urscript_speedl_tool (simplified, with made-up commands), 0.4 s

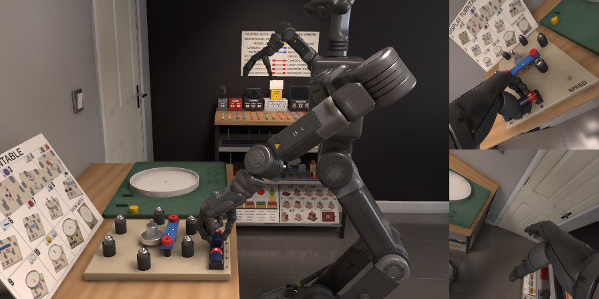R 150 170 1711, 0 100 0, -97 0 24, 96, tips 15 -12 123, 21 106 124, 4 106 125, -13 107 122, -28 104 102. L -13 467 841, 0 100 0, 100 0 1, 19, tips 16 -31 124, 24 -65 125, 7 -65 125, -10 -43 56, -22 -42 51. Base. Camera 524, 0 28 96, 100 -1 0

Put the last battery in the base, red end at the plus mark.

right: speedl(in_tool([0.000, 0.000, 0.000, 0.00, 0.00, 0.00]), a=5)
right: rq_move(0)
right: set_thumb([0.000, 0.000, 0.000])
right: set_index([0.000, 0.000, 0.000])
right: set_middle([0.000, 0.000, 0.000])
right: set_ring([0.000, 0.000, 0.000])
right: set_little([0.000, 0.000, 0.000])
left: speedl(in_tool([0.001, -0.001, 0.011, 0.00, 0.00, 0.00]), a=5)
left: rq_move(244)
left: set_thumb([0.000, 0.000, 0.000])
left: set_index([0.000, 0.000, 0.000])
left: set_middle([0.000, 0.000, 0.000])
left: set_ring([0.000, 0.000, 0.000])
left: set_little([0.000, 0.000, 0.000])
set_base([0.000, 0.000, 0.000])
